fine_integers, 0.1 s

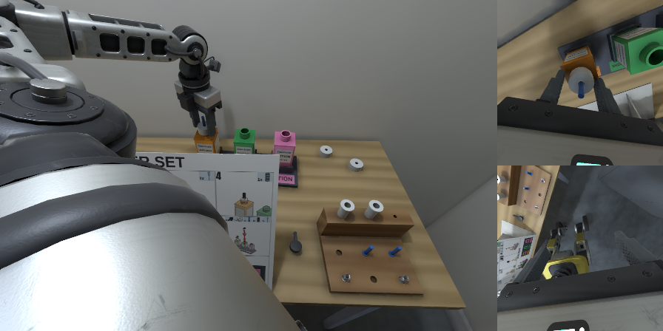R 276 -170 404, 0 0 -100, 0 -100 0, 110. L 295 516 144, 0 0 -100, 21 -98 0, 50. Base. Head 52 49. Camera 89 61 536, 41 52 -75, 78 -62 0
27641,-16970,40382,31393,-36,45,11000,29549,51620,14450,-31198,-3321,-68,4979,0,0,0,8995,8497

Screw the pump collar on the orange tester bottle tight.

27645,-16965,40390,31392,-35,45,11000,29541,51621,14514,-31073,-4345,-72,5277,-19,0,-1,8976,8488
